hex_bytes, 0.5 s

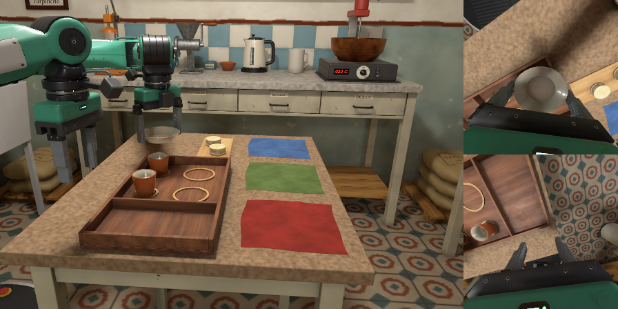R -260 232 575, 0 100 0, -22 0 -97, 60. L -183 266 898, -1 100 0, 68 0 73, 103. Base. Camera 373, 0 34 94, 100 -1 0

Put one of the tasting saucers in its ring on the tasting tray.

8008008008008008007413A56AD7F68008008001B2800800800
